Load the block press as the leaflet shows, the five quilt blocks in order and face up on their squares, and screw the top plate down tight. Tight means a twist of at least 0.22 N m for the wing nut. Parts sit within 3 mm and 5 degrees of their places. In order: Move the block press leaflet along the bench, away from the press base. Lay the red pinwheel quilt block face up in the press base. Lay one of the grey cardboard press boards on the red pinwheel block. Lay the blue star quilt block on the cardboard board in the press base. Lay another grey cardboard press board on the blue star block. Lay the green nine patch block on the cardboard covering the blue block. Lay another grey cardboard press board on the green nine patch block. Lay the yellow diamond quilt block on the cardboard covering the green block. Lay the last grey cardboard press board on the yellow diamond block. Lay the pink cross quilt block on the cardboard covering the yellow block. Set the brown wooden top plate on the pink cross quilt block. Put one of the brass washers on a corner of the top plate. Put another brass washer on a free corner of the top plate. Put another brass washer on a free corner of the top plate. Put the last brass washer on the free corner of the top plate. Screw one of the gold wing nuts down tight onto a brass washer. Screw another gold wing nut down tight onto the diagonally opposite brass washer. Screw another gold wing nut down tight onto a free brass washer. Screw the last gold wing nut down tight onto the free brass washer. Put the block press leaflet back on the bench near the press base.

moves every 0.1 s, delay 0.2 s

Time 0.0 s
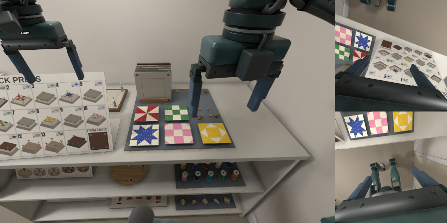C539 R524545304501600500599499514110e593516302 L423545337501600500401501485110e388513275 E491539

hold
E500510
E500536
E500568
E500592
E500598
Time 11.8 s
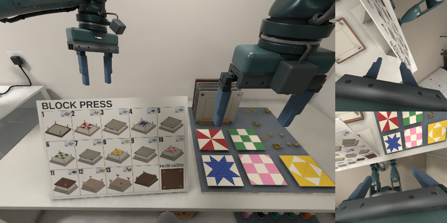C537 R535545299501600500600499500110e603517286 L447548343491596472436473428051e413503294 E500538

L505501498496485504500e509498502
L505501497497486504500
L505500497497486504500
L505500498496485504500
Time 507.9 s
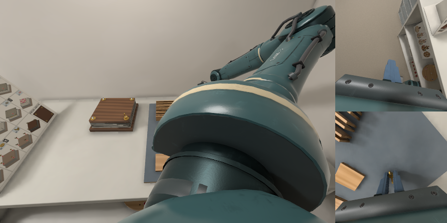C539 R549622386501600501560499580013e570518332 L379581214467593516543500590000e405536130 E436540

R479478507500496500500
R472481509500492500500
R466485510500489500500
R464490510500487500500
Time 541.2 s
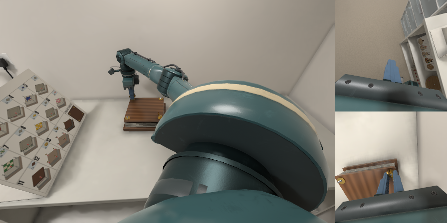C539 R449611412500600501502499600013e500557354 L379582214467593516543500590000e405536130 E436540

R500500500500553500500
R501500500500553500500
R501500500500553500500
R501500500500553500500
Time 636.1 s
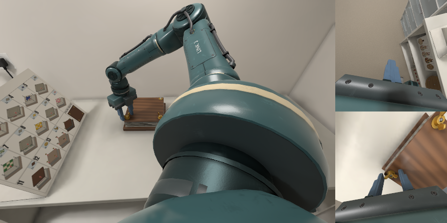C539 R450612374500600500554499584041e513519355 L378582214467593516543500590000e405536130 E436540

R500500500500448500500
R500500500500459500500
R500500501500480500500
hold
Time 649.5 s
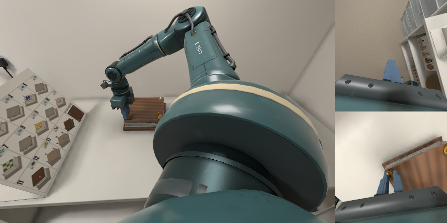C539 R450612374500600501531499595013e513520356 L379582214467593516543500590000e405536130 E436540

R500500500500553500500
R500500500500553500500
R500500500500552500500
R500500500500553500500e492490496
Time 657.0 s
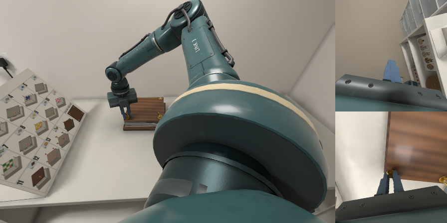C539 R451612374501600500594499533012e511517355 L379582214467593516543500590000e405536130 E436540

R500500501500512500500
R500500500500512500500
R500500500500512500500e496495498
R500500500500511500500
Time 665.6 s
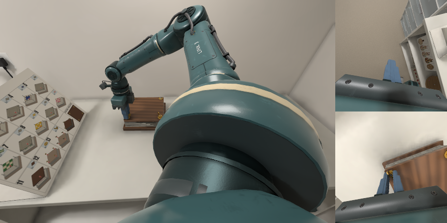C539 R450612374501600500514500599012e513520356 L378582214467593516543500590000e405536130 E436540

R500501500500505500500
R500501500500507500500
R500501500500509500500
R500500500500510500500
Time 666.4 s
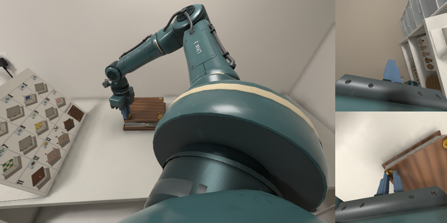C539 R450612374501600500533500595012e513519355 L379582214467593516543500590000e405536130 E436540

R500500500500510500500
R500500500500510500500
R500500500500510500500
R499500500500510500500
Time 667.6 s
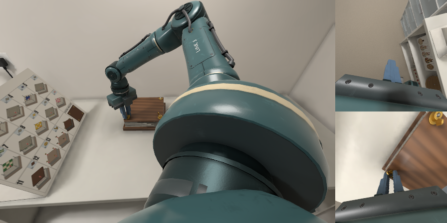C539 R450612374501600500568499573012e512517355 L378582214466593516543500590000e405536130 E436540

R500500500500511500500
R500500500500510500500
R500500500500510500500
R500500500500510500500
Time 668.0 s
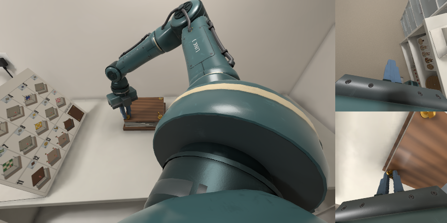C539 R451612374501600500578499562012e511517355 L379582214467593516543500590000e405536130 E436540

R500500500500510500500e496495498
R500500500500510500500
R500501500500510500500
R500501500500510500500
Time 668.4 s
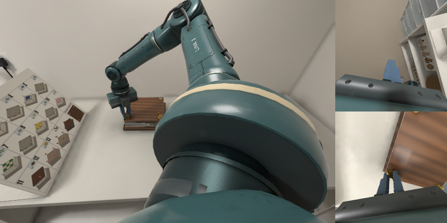C539 R451612374501600500586499551012e510516354 L378582214467593516543500590000e405536130 E436540

R500500500500510500500
R500500500500511500500
R500501500500511500500
R500501501500510500500
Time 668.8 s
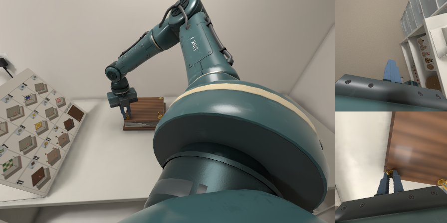C539 R451612374501600500592499539012e510515354 L379581214467593516543500590000e405536130 E436540

R500501500500510500500
R500501500500510500500
R500500500500510500500
R500500500500499500500
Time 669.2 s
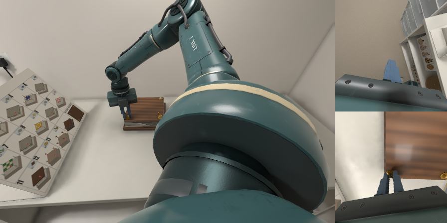C539 R451612374501600500597499526012e509514354 L378581214466593516543500590000e405536130 E436540

hold
hold
hold
hold
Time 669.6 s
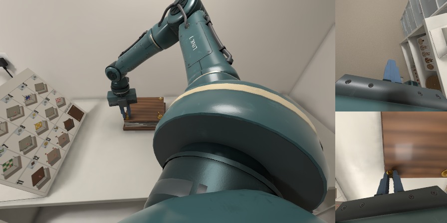C539 R451612374501600499597499523012e509514354 L379581214467593516543500590000e405536130 E436540

R500500500500500500516
hold
hold
hold
hold
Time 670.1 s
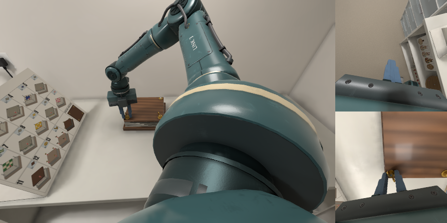C539 R451612374501600499597499523025e509514354 L379581214467593516543500590000e405536130 E436540

hold
R500497500
R500493500
R501488501
R504485501
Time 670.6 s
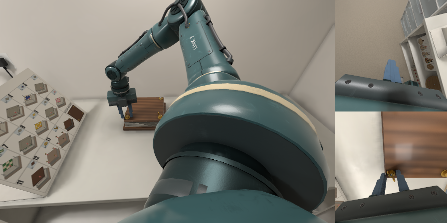C539 R451611374501600500597499523028e509514354 L379581214467593516543500590000e405536130 E436540

R511483500
R519484498
R528487497500498500500
R536492496500495500500
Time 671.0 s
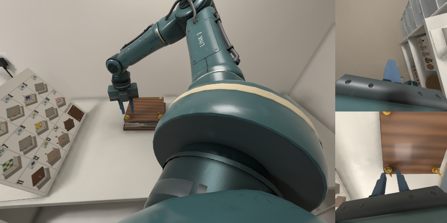C539 R455604374500600500597500523028e514512353 L379582214467593516543500590000e405536130 E436540

R539497496500492499500e544507496
R539500496500489499500e540507494
R540502496500486499500e535498490
R542503496500484500500
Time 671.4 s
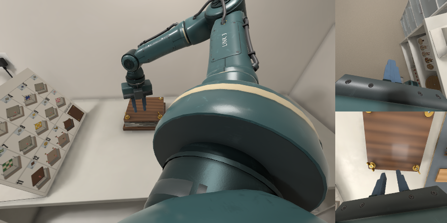C539 R469601373500600500595500531028e531513352 L378581214467593516543500590000e405536130 E436540

R543502496500484500500
R542501496500484499500
R541500497500484499500
R540500497500484499500
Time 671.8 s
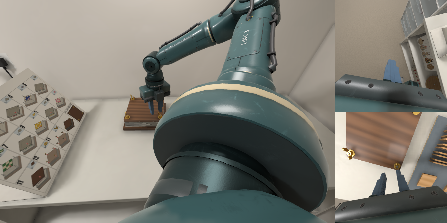C539 R487602371500600500585500552028e545510346 L378582214467593516543500590000e405536130 E436540

R539501497500485499500
R540502497500484499500
R541502497500484500500
R542502497500484500500
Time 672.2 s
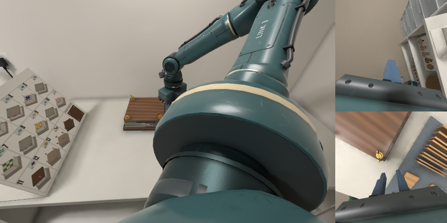C539 R504603370501600500571499571028e553502338 L378582214467593516543500590000e405536130 E436540

R540501496500484499500
R538500496500484499500
R539501496500485499500
R541502496500484500500
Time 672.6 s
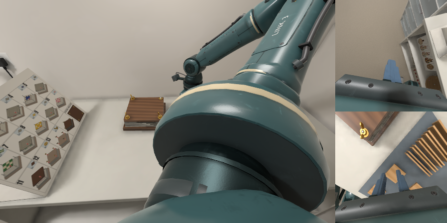C539 R521603368500600501552499586028e560498329 L378582214467593516543500590000e405536130 E436540

R542501496500483500500
R542501496500484500500
R539501496500485499500e513501482
R537501497500484499500e509499485
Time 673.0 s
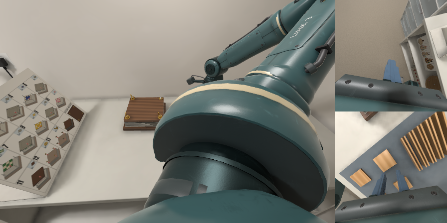C539 R538604366500600501530499595028e568497320 L378582214467593516543500590000e405536130 E436540

R538501498500484500500
R541502497500484500500
R542501497500484499500
R541500497500483499500
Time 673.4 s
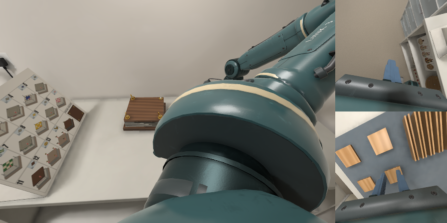C539 R555605365500600501507499600028e574498313 L379582214467593516543500590000e405536130 E436540

R539500497500484500500
R538501496500485500500
R539501496500484499500e510510486
R541501497500484499500
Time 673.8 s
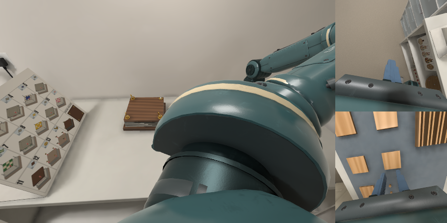C539 R572605363500600501483499599028e581503304 L379582214467593516543500590000e405536130 E436540

R542501497500484500500e506508493
R541502497500485500500e503505497
R537504498500488499500
R534506497500491500500e504509500
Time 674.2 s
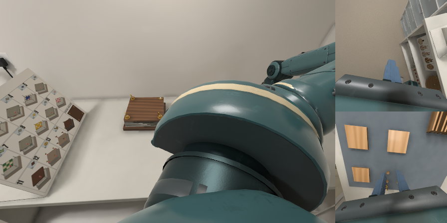C539 R589605361499600501461499592028e585508299 L378581214467593516543500590000e405536130 E436540

R534509496500495500500e502508504
R534511496
R530512498500499499500
R525510499
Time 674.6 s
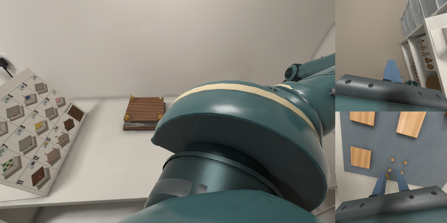C539 R604608360499600500451499587028e586511299 L379581214467593516543500590000e405536130 E436540

R518507499
R511504499
R505502500
hold
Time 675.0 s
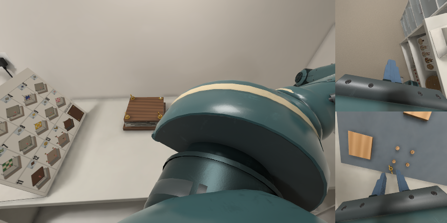C539 R614612359500600500450499587028e589518300 L378581214467593516543500590000e405536130 E436540

hold
hold
R500504500501499500500
R501509500501498500500
R502515500500497500500e501508504
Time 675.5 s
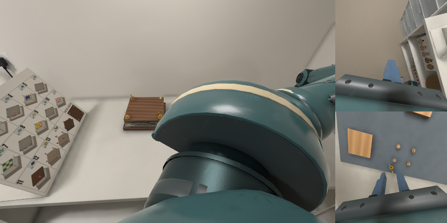C539 R615612359500600501450500587028e589519300 L379581214467593516543500590000e405536130 E436540

R502519501500497500500
R501520501500497500500
R501519499
R500516499
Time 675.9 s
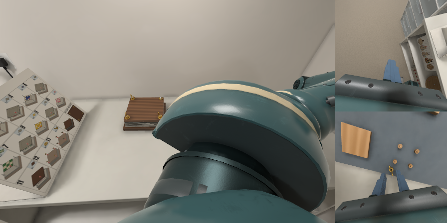C539 R615620359500600501447499585028e590523301 L379582214467593516543500590000e405536130 E436540

R500512499
R500507500
R500503500
hold
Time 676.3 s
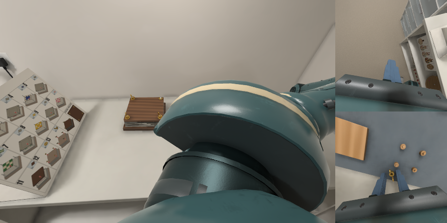C539 R615626359500600501446499584028e590528302 L379582214467593516543500590000e405536130 E436540

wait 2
R500500501
R499501501
R499502501
R499502501
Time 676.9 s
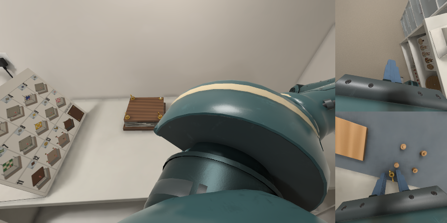C539 R615626359500600501446499584028e590528303 L379582214467593516543500590000e405536130 E436540

R500502501
hold
R500501500
R500501500
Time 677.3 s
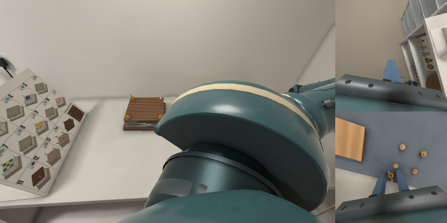C539 R615627360500600501446499584028e590529303 L379582214467593516543500590000e405536130 E436540

R500502500
hold
R500500500
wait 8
R500500500501500500493
hold
hold
R500500500500500500493
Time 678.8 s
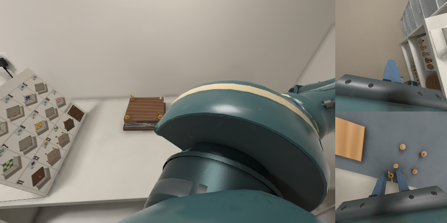C539 R615627360500600502446499584028e590529303 L379582214467593516543500590000e405536130 E436540

hold
R500500500500500500495
hold
R500500500500500500495
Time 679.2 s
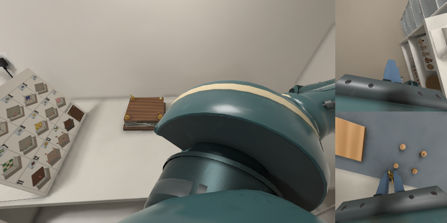C539 R615627360500600502446498584014e590529302 L379582214467593516543500590000e405536130 E436540

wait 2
R500498500
R500495500
R500490500
R499486501
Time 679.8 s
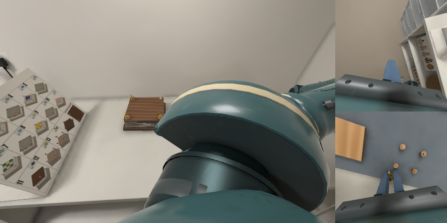C539 R615627360500600502446498584013e590529302 L379582214467593516543500590000e405536130 E436540

R496480501
R491476503
R484474505
R478474508
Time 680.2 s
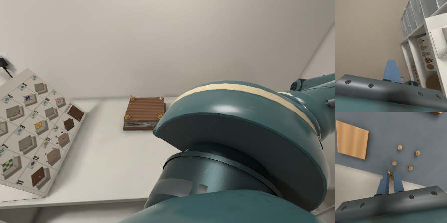C539 R614619360500600502446498584013e590525301 L378582214466593516543500590000e405536130 E436540

R471478511499501501500e491478506
R464484514499502501500
R459490516
R459493517500502500500
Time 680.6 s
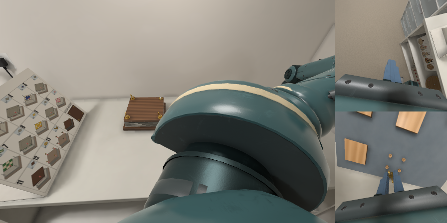C539 R603609364500600501447499585013e587515301 L379581214466593516543500590000e405536130 E436540

R458494518500503500500
R456493520e487488520
R454492519500502501500
R454493517500503501500
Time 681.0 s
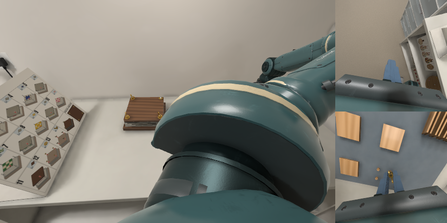C539 R585606372500600501450499586013e583509308 L378581214466593516543500590000e405536130 E436540

R453493517
R453493518500502500500
R455494519500502500500e483497522
R457495519500502500500
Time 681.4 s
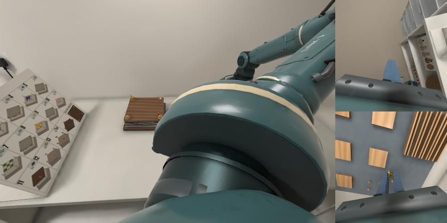C539 R565603379500600501452499588013e577506316 L379582214466593516543500590000e405536130 E436540

R456497519500502500500
R455498519500502501500
R454500518500502501500
R454502517
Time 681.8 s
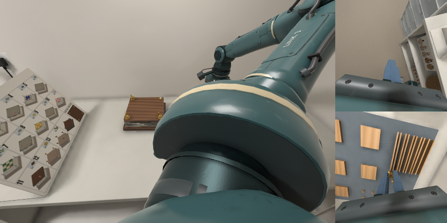C539 R546601388500600501455499589013e570506326 L379581214466593516543500590000e405536130 E436540

R455502517501502500500
R457501517
R457500518500501500500
R455501519500501500500
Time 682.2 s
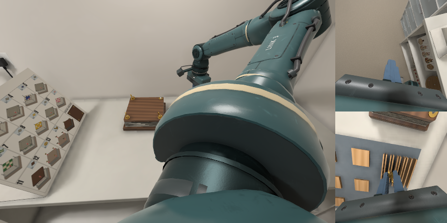C539 R526601395500600501458499591013e563511336 L379581214466593516543500590000e405536130 E436540

R453501518500502500500
R453500517
R455501517
R459503517501501500500
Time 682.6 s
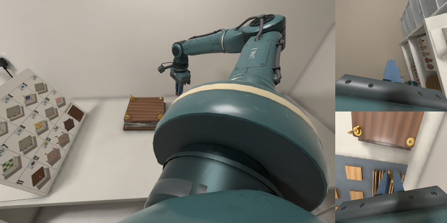C539 R507601403500600500460500591013e555523346 L379581214466593516543500590000e405536130 E436540

R466504514
R474504510500501500500
R481504507
R486503505
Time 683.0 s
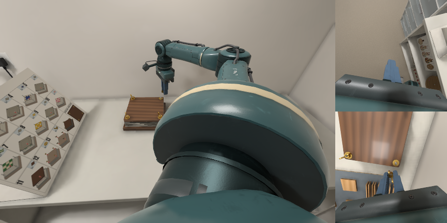C539 R490603409500600501461499592013e544543353 L379581214467593516543500590000e405536130 E436540

R492502503
R497501502
hold
hold
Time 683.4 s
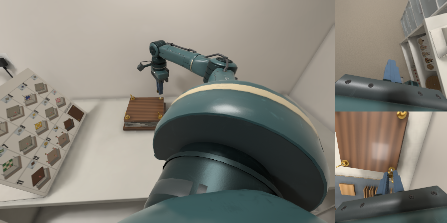C539 R485604411500600500461500592013e537550355 L379581214467593516543500590000e405536130 E436540

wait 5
R500501500
R501503501
R502506502
R503508501
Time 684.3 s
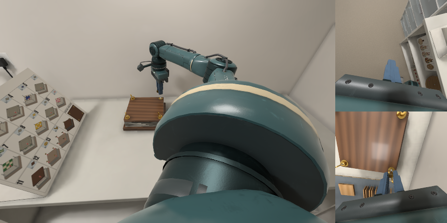C539 R485604411500600501461500592013e536550355 L379581214467593516543500590000e405536130 E436540

R503509501
R503508501
R501506500
R500504500
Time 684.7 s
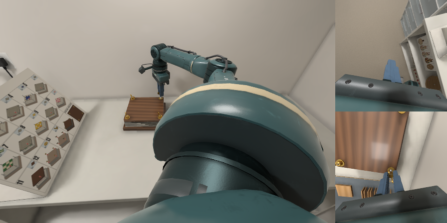C539 R487608412500600500461500592013e537551355 L379581214467593516543500590000e405536130 E436540

R500502500
R500501500
hold
hold
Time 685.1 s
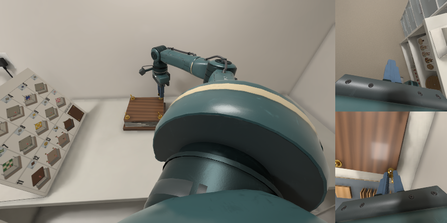C539 R487609412500600500461500592013e537551354 L379581214467593516543500590000e405536130 E436540

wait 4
R499500500
R499501500
hold
R500501500
R500501500
R500502500
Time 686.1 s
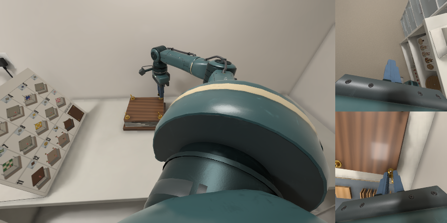C539 R487609412500600500461500592013e537552354 L379581214467593516543500590000e405536130 E436540

R500502500
R500502499
R500502499
R500502500
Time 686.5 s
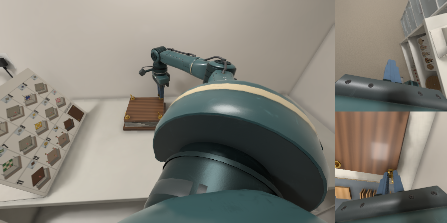C539 R486610412500600500461500592013e536552354 L379581214467593516543500590000e405536130 E436540

R500502500
R500503500
hold
R499502500
